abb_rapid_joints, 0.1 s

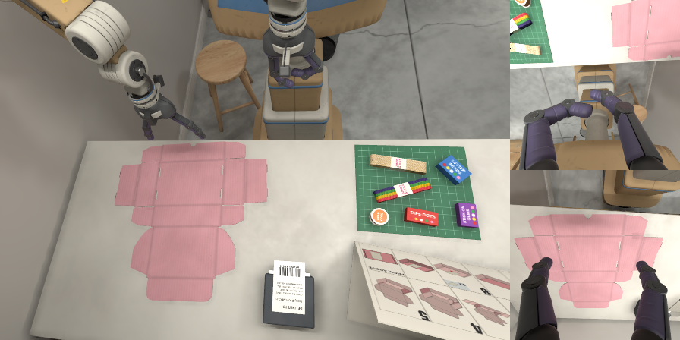R joints 118 46 -126 123 -65 2 71, 356 -311 974, 11 1 -99, -3 100 1, 126, tips 0 -74 146, 0 74 147. L joints 125 -9 -97 98 -72 32 -69, 284 -5 1089, 0 0 -100, 0 -100 0, 0, tips 0 0 146, 0 -11 108. Torso joints 552. Base. Camera 659 20 1573, -33 -16 -93, -8 99 -15
T_ROB_R: MoveAbsJ [118.0,46.0,-125.7,122.5,-64.9,1.9,70.8], vmax, fine, tool0;
T_ROB_R: g_MoveTo 126.1;
T_ROB_R: Set_thumb [0.0,-74.4,146.1];
T_ROB_R: Set_index [0.0,73.6,146.7];
T_ROB_L: MoveAbsJ [125.3,-9.1,-97.0,98.3,-71.6,31.8,-69.5], vmax, fine, tool0;
T_ROB_L: g_MoveTo 0.0;
T_ROB_L: Set_thumb [0.0,-0.1,146.0];
T_ROB_L: Set_index [0.0,-11.0,108.0];
Set_torso [552.3];
Set_base [0.0,0.0,0.0];

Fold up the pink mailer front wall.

T_ROB_R: MoveAbsJ [109.5,49.5,-124.3,117.7,-62.0,-7.9,62.1], vmax, fine, tool0;
T_ROB_L: MoveAbsJ [125.1,-9.1,-97.1,98.4,-71.5,31.7,-69.4], vmax, fine, tool0;
T_ROB_L: Set_thumb [0.0,0.2,146.5];
T_ROB_L: Set_index [0.0,-10.6,108.5];
Set_base [0.1,-0.3,0.0];
